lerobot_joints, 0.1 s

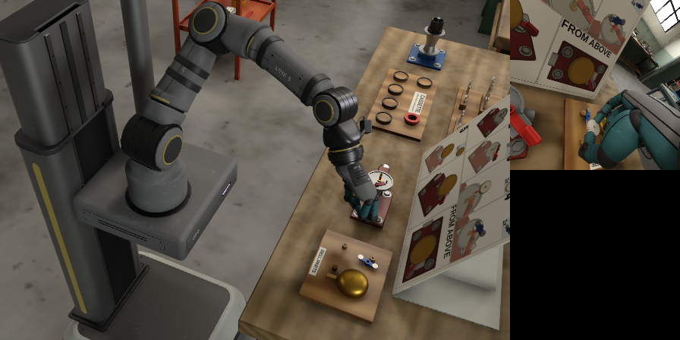R joints -82 46 -95 108 34 45 20, 502 16 82, 0 0 -100, 78 -63 0, 7, tips 15 25 90, 15 52 91, 5 37 57. Torso joints 428. Base. Camera 561 -701 855, -26 67 -70, 92 40 4
{"j1.pos": -82.4, "j2.pos": 45.7, "j3.pos": -95.4, "j4.pos": 108.3, "j5.pos": 34.3, "j6.pos": 45.4, "j7.pos": 19.9, "grip.pos": 9, "thumb_x.pos": 14.6, "thumb_y.pos": 24.6, "thumb_z.pos": 90.0, "index_x.pos": 14.8, "index_y.pos": 52.4, "index_z.pos": 91.5, "middle_x.pos": 5.2, "middle_y.pos": 36.8, "middle_z.pos": 57.2, "t1.pos": 427.7, "forward.pos": 0.0, "left.pos": 0.0, "turn_left.pos": 0.0}

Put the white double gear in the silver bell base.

{"j1.pos": -80.1, "j2.pos": 55.0, "j3.pos": -94.3, "j4.pos": 93.4, "j5.pos": 34.1, "j6.pos": 60.1, "j7.pos": 36.0, "grip.pos": 7, "thumb_x.pos": 14.5, "thumb_y.pos": 25.5, "thumb_z.pos": 89.3, "index_x.pos": 15.1, "index_y.pos": 49.9, "index_z.pos": 90.1, "middle_x.pos": 5.1, "middle_y.pos": 36.8, "middle_z.pos": 57.0, "t1.pos": 427.3, "forward.pos": 0.2, "left.pos": -0.1, "turn_left.pos": 0.0}
